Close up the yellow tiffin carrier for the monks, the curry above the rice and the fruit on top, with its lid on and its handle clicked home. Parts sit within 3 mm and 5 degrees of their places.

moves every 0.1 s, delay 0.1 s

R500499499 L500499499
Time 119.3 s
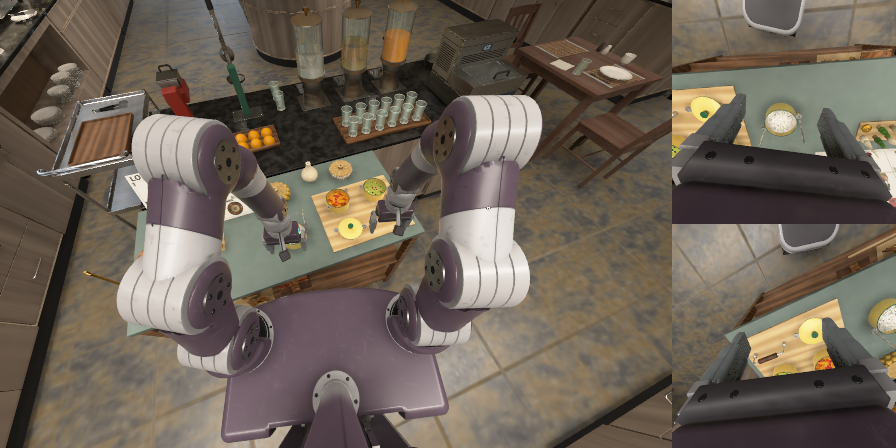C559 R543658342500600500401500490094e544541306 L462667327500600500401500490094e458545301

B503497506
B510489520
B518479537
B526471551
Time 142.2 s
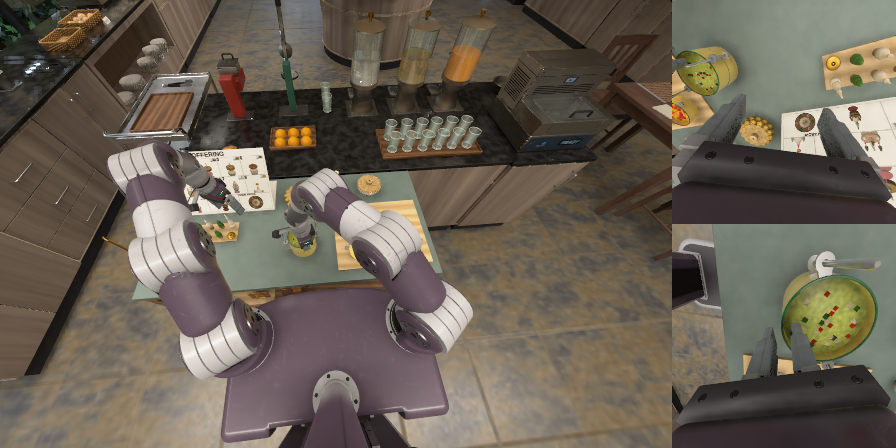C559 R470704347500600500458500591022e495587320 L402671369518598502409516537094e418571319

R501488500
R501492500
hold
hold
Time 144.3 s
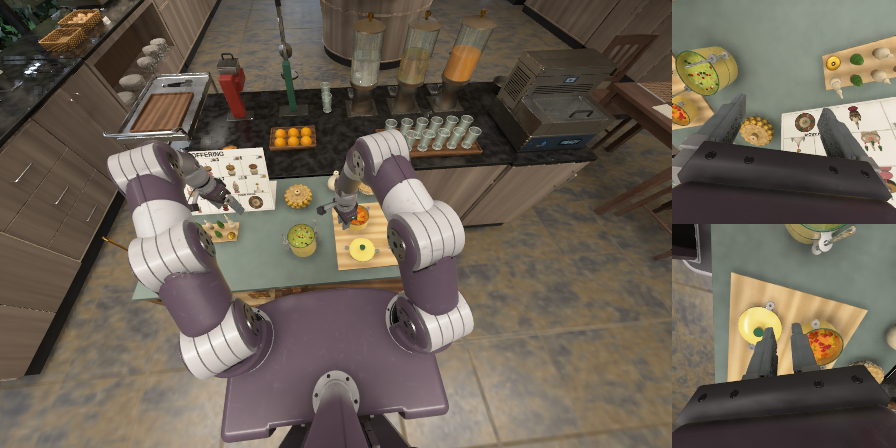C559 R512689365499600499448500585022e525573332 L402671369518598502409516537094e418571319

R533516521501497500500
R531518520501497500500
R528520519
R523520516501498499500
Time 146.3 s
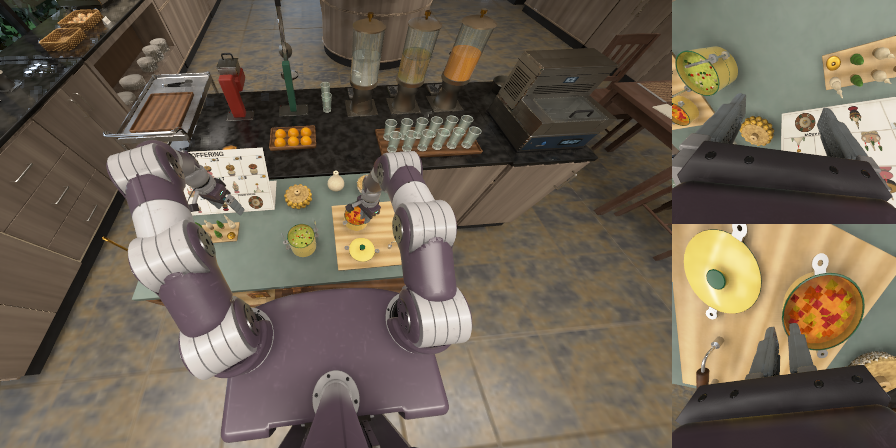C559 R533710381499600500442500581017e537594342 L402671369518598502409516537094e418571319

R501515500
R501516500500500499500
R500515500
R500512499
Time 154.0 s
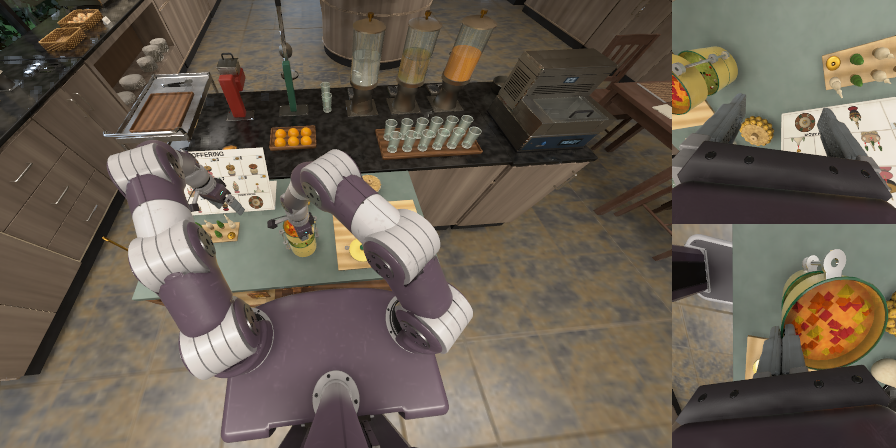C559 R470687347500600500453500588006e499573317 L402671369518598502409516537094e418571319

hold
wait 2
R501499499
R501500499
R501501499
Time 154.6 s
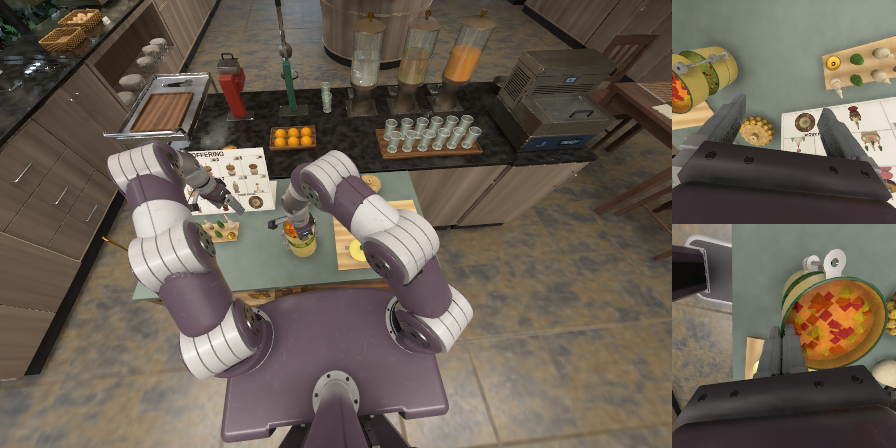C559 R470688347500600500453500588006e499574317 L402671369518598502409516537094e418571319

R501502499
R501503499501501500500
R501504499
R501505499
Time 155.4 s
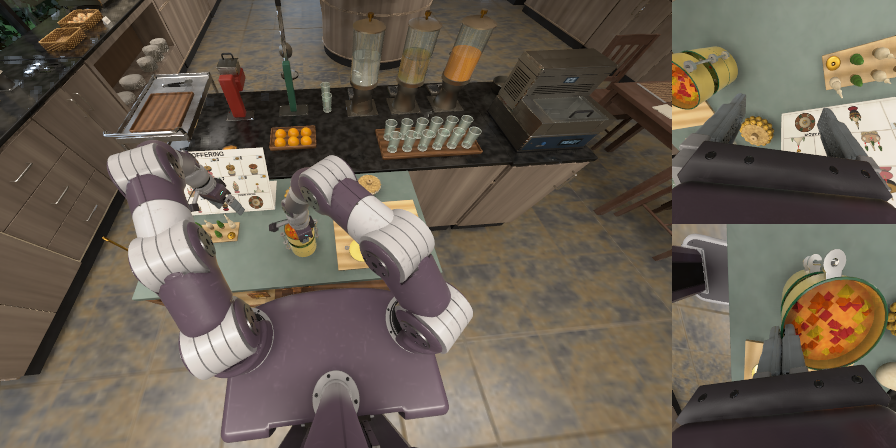C559 R470693348500600500454500589006e497578318 L402671369518598502409516537094e418571319

R502504499
R501504499
R501504499
R501503499
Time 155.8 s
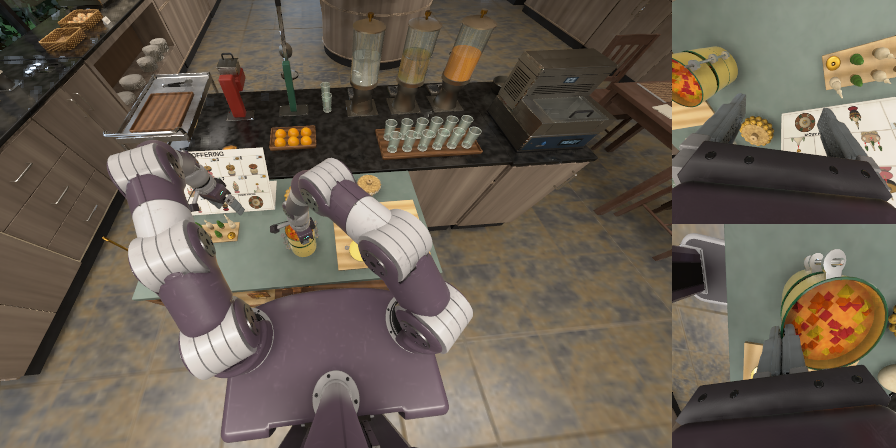C559 R470696348500600501454500589006e497580319 L402671369518598502409516537094e418571319

R501502499
R501501499
R501500499
R501499499
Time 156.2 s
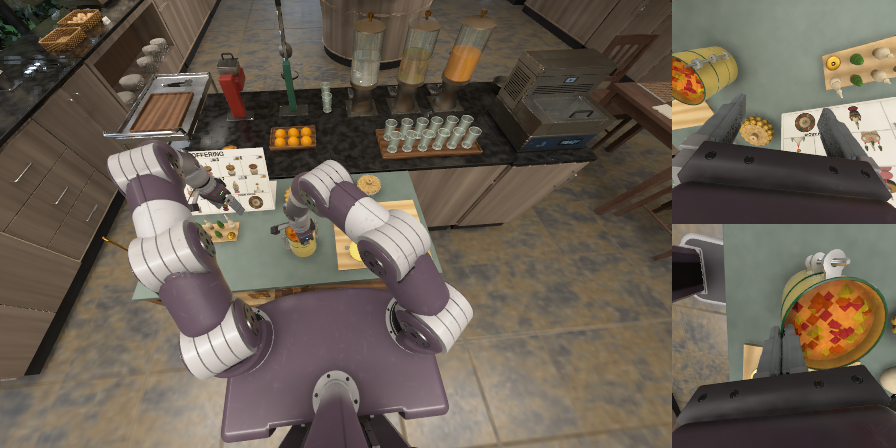C559 R470697348500600501454500589006e497581319 L402671369518598502409516537094e418571319

hold
hold
R501500499500500500514
R501500499500500500505
hold
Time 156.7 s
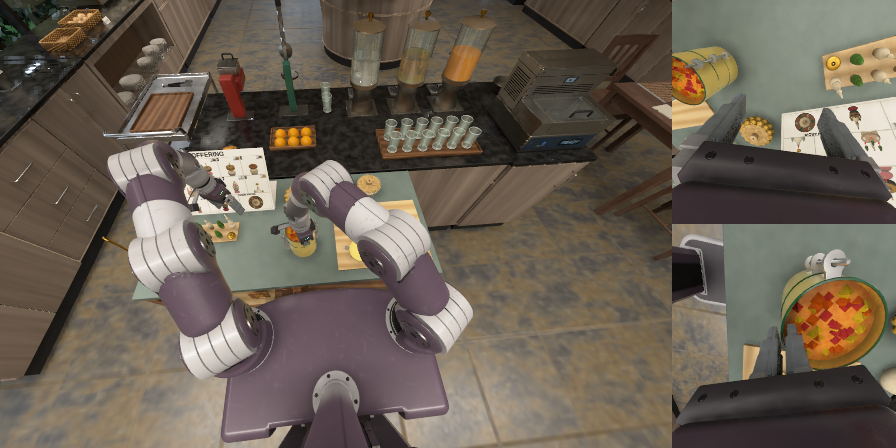C559 R470697348500600500454500589011e497581319 L402671369518598502409516537094e418571319

hold
R501499499500500500507
hold
hold
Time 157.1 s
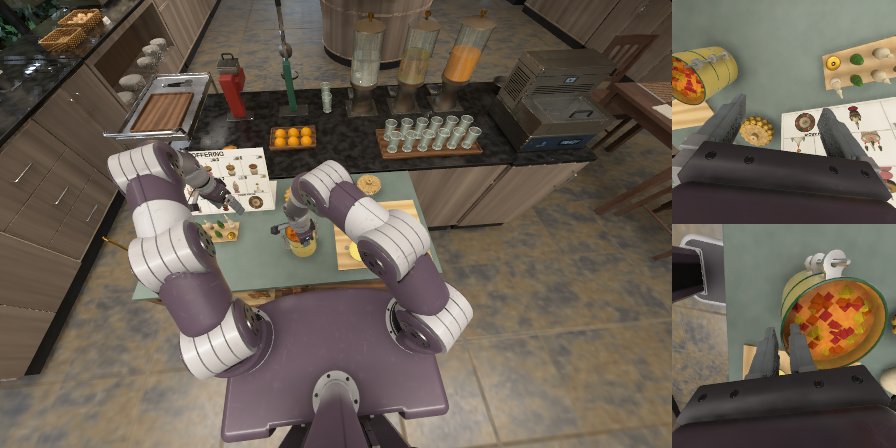C559 R470697348500600500454500589018e497581319 L402671369518598502409516537094e418571319

hold
R502498499
R502496499
R501494499
R501492499
R502490499
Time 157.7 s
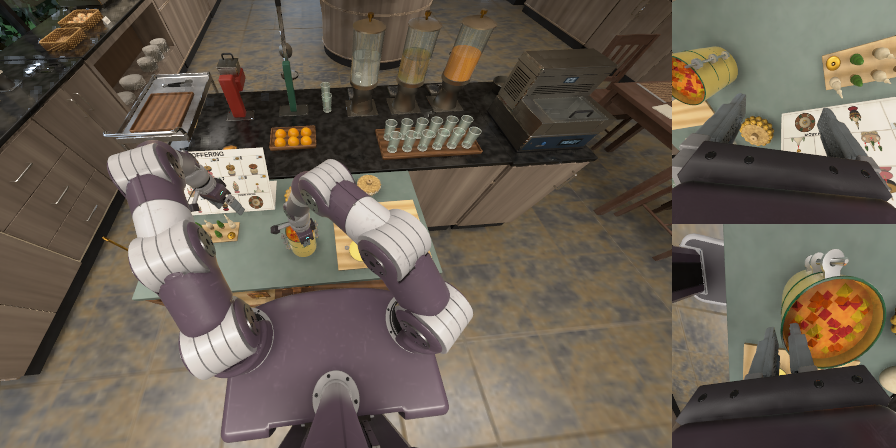C559 R470695348500600500454500589018e497580319 L402671369518598502409516537094e418571319

R502488499
R501487499
R501488499
R502490499
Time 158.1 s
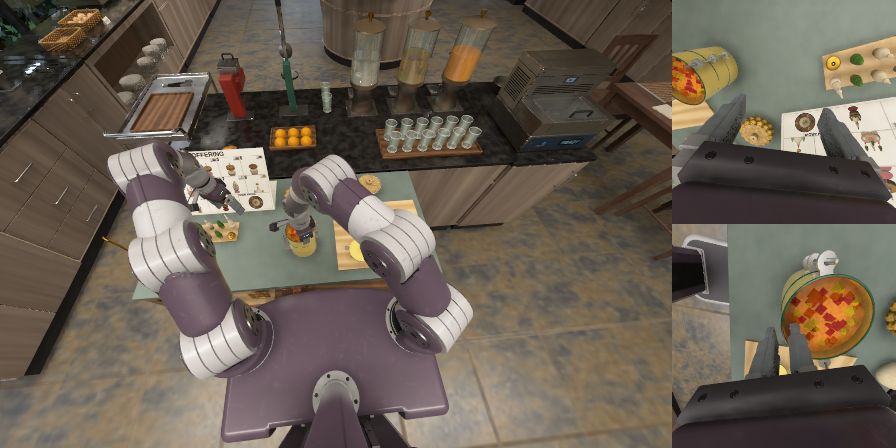C559 R470691348500600500454500589018e498576318 L402671369518598502409516537094e418571319

hold
hold
hold
hold
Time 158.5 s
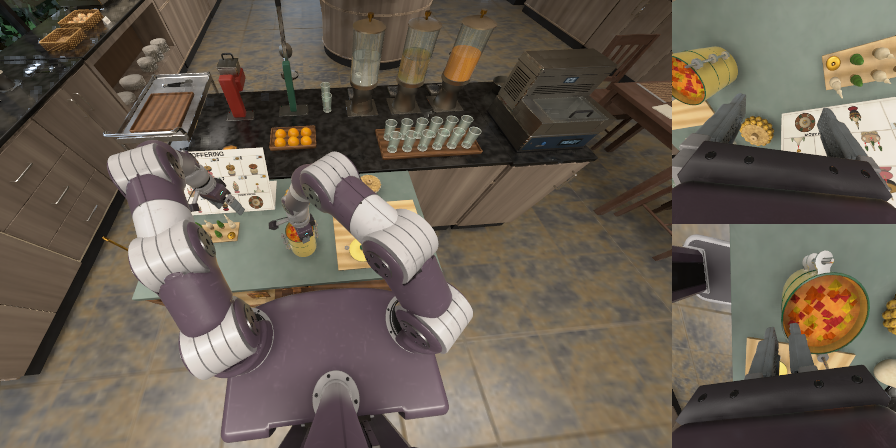C559 R471689348500600500454500589018e499575317 L402671369518598502409516537094e418571319

R502498498500499500500
R504497497500498500500
R508496496500497500500
R512495497500495500500
R517495498500493500500
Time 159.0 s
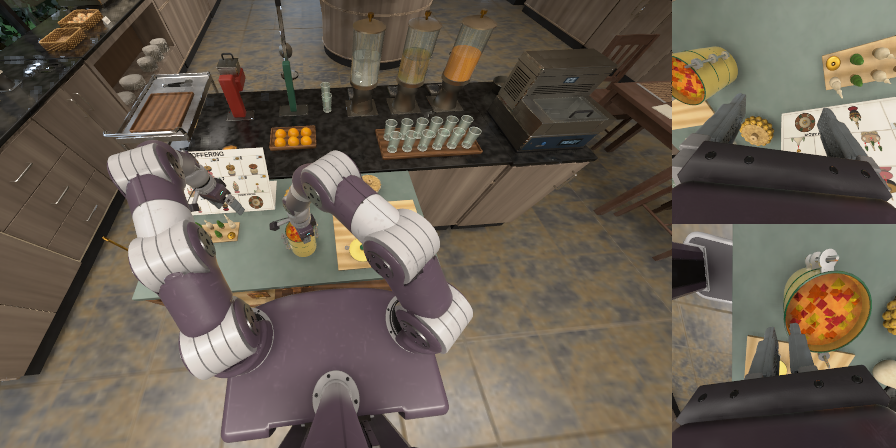C559 R473688347500600500451500587018e500573317 L402671369518598502409516537094e418571319

R522495498500491500500
R528496497500489500500
R532498498500488500500
R534500499500487499500e514493509 Le500502501
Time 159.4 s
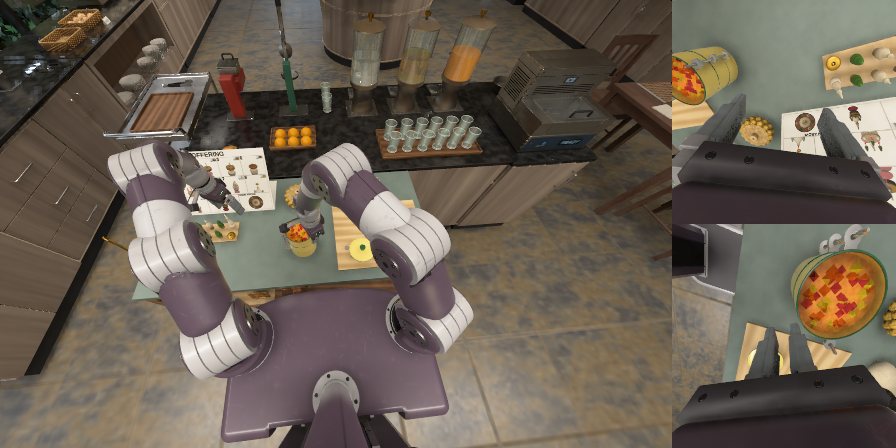C559 R483686346500600501438499579018e506569318 L402671369518598502409516537094e418571319

R535503499500486499505
R535506500500486500500
R534508502500486500507
R535509503500486499500
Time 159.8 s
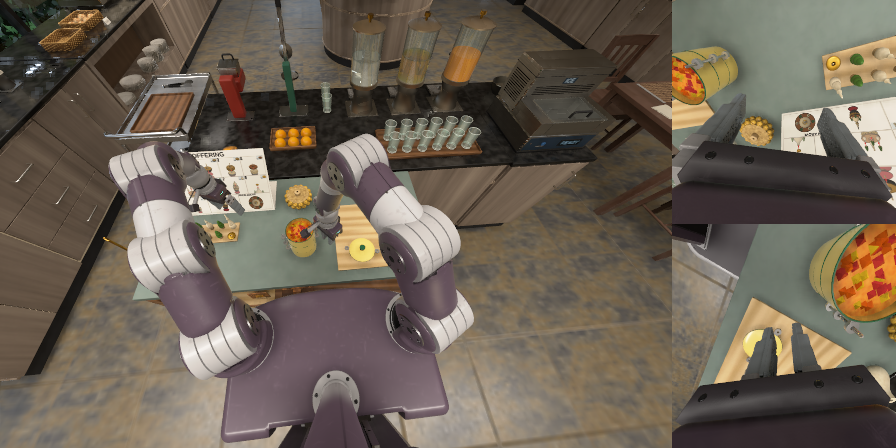C559 R499690347499600500422499562027e513568323 L402672369518598502409516537094e418572319

R536510503500486499505
R534512504500486499500
R532514504500486500505
R531517504500486500500
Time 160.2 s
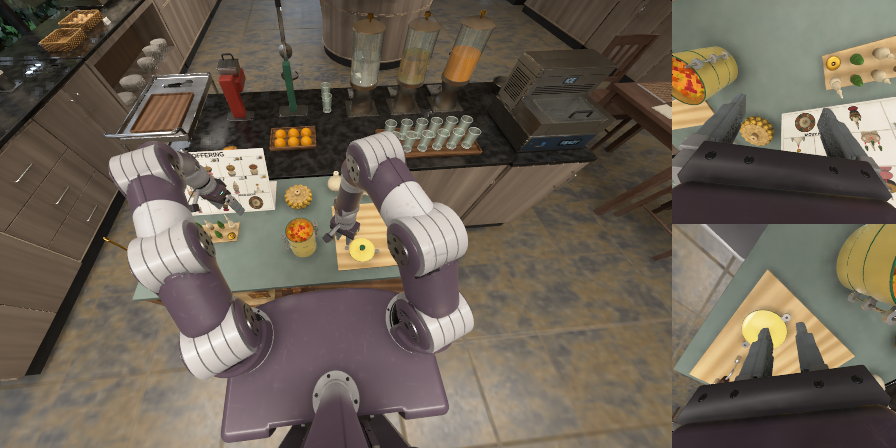C559 R513695349500600500410500544037e522572328 L402671369518598502409516537094e418572319

R529520504500486499504
R526521505501487499500
R522521505501487500505
R518520504500489500500
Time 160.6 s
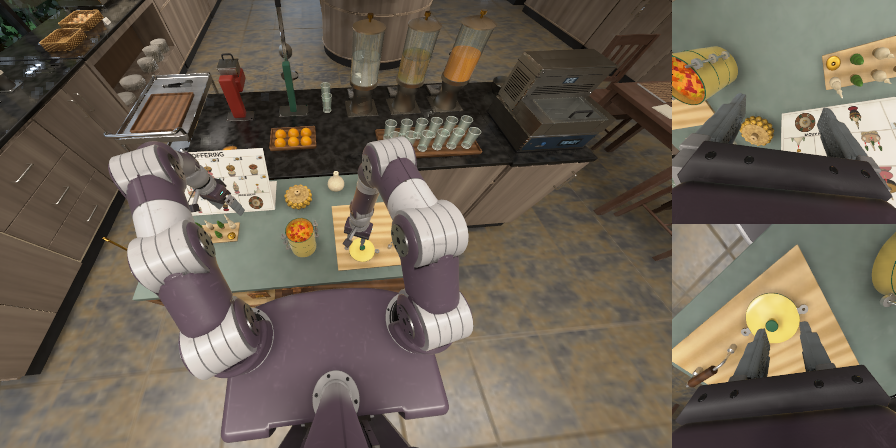C559 R523703351500600500404500527046e529580333 L402671369518598502409516537094e418572319

R514518504500491500500
R511515503501492500500
R508512502501494499500
R504508501501496499500
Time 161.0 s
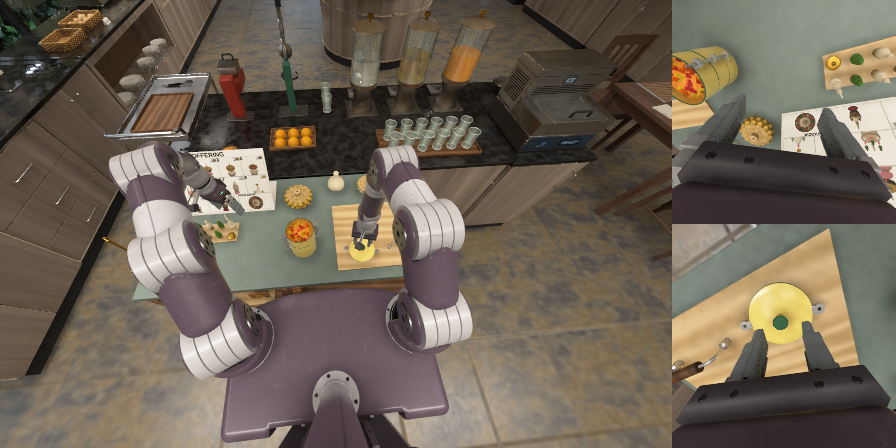C559 R529712353500600500401500513046e532586336 L402671369518598502409516537094e418572319

R502504501500498500500
hold
hold
hold
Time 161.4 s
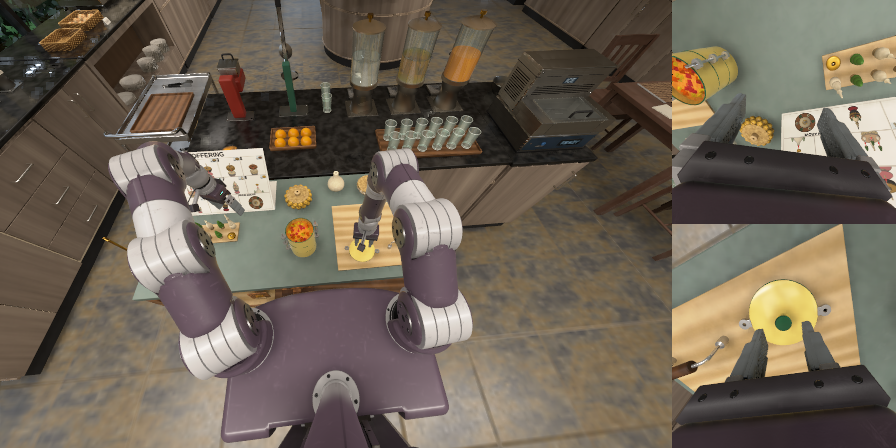C559 R529713353500600500401500511046e532588337 L402671369518598502409516537094e418572319

R501501499
R501503500501500500503
R501506500
R501509500500500500494
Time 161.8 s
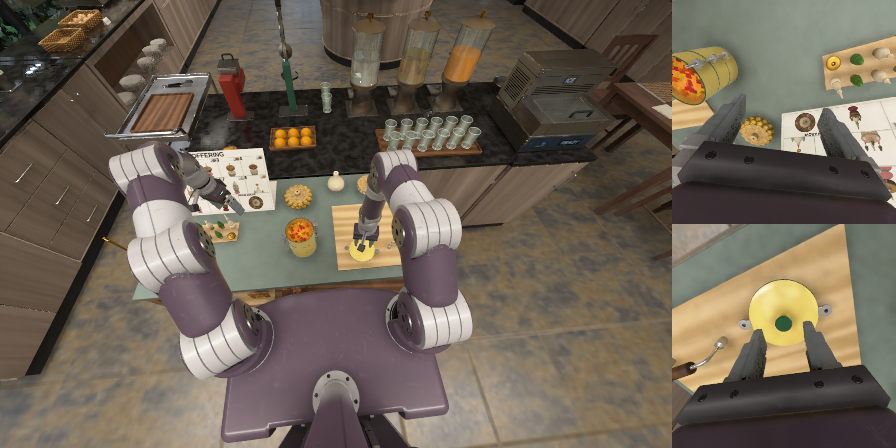C559 R530715354500600500401500511049e532589337 L402671369518598502409516537094e418572319

R501512500
R501514499500500500492
R501515499
R501514499501500501500
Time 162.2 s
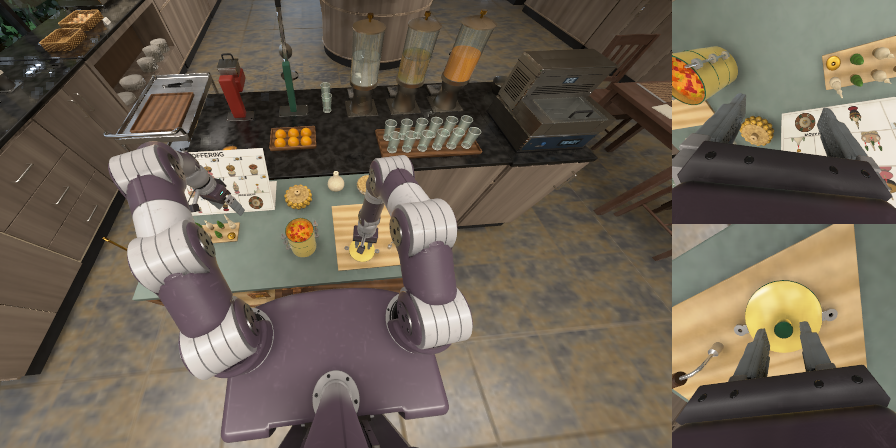C559 R530722354500600500401500511041e532595338 L402671369518598502409516537094e418572319

R501512499
R501510499500500500497
R501506500
R501503499
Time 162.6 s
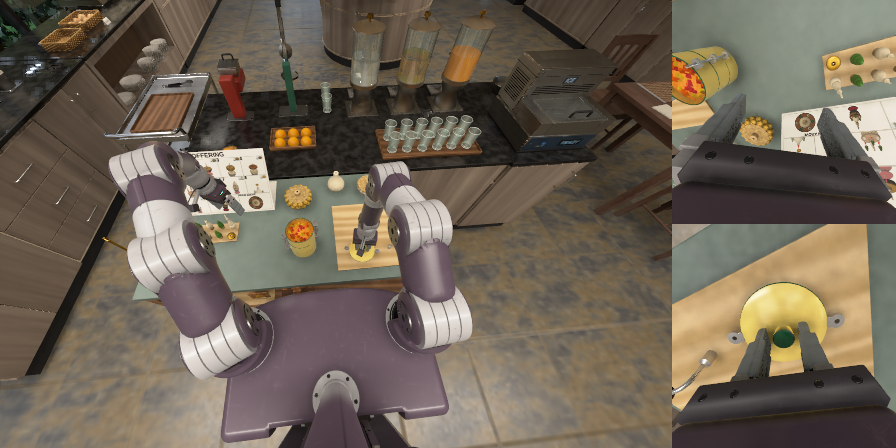C559 R530725354500600500401500511038e532600339 L402671369518598502409516537094e418572319

R500501499
hold
R501501499
hold
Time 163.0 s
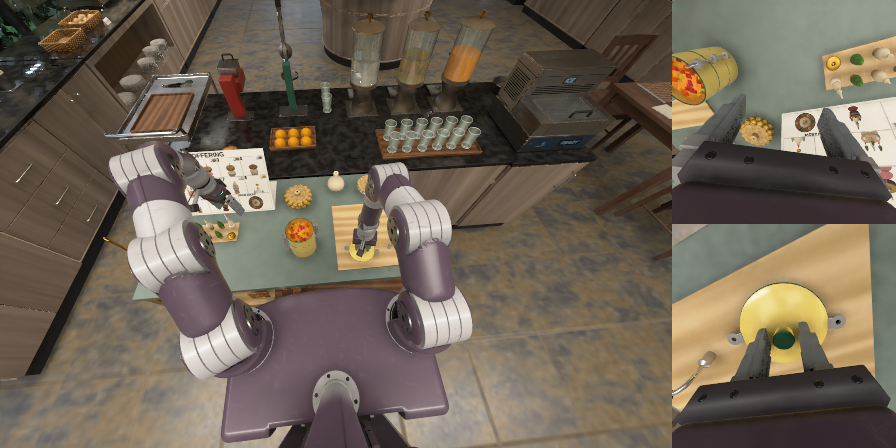C559 R530726354500600500401500511038e532600339 L402671369518598502409516537094e418572319

R501501499501500500489
hold
hold
hold
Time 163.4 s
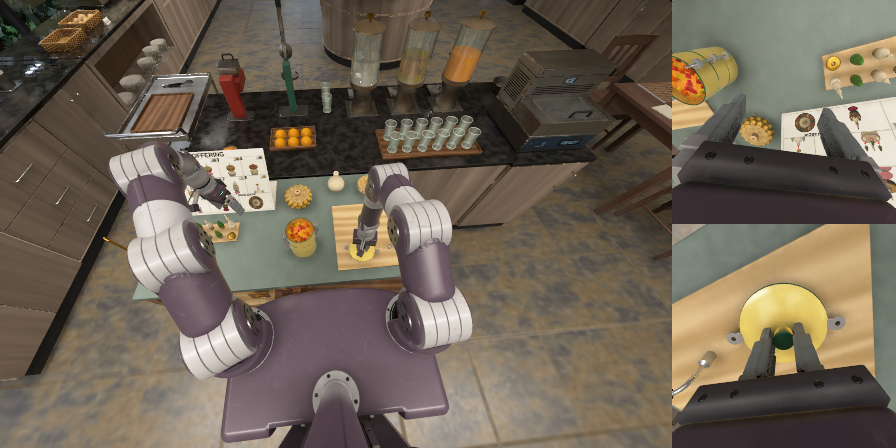C559 R530726354501600501401500511026e532600339 L402672369518598502409516537094e418572319

R501501499500500501473
hold
hold
hold
